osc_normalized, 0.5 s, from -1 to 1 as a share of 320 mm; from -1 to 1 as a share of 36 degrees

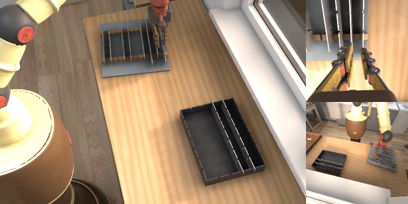R 696 279 124, 0 -1 -100, 97 -23 0, 16. Base. Camera 274 -799 1284, 19 55 -81, 93 -37 -3

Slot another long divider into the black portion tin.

[-0.046, 0.304, -0.043, -0.001, 0.002, -0.028, 0.76, 0.000, 0.000, 0.000]
